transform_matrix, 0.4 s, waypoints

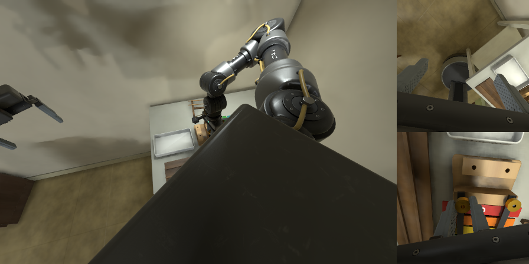R 300 -384 101, 0 0 -100, 96 -29 0, 23. L 589 102 372, 0 0 -100, 0 -100 0, 110. Base. Head -49 57. Camera 96 -53 693, 36 -41 -84, -75 -66 0
right matrix: 0.291 0.957 0.003 0.300 0.957 -0.291 -0.001 -0.384 -0.001 0.003 -1.000 0.101; gripper: 0.023
left matrix: 1.000 -0.001 -0.001 0.589 -0.001 -1.000 0.000 0.102 -0.001 0.000 -1.000 0.372; gripper: 0.110
base: 0.000 0.000 0.000
head: -0.851 1.001

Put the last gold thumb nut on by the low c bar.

right matrix: 0.269 0.963 -0.001 0.296 0.963 -0.269 -0.002 -0.386 -0.003 0.000 -1.000 0.095; gripper: 0.018
left matrix: 1.000 0.000 0.000 0.589 0.000 -1.000 0.000 0.102 0.000 0.000 -1.000 0.373
head: -0.849 1.001
